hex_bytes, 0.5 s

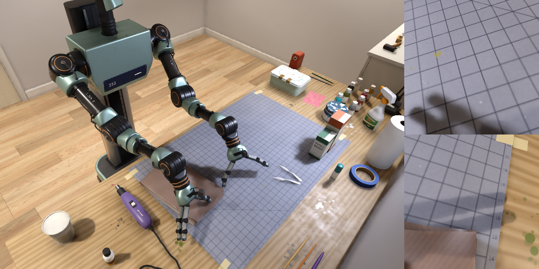R 19 883 464, 39 80 -46, -48 -25 -84, 126, tips 0 -102 126, 12 102 128, -12 101 129. L 222 893 670, 40 73 -55, -89 16 -43, 126, tips 0 102 125, 12 -102 129, -12 -102 129. Camera 916, 3 70 72, 100 -4 0

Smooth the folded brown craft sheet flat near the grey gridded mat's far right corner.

7C87E88518008008000008007F97E98008008008008008007DD812837800800800000800800800800800800800800800
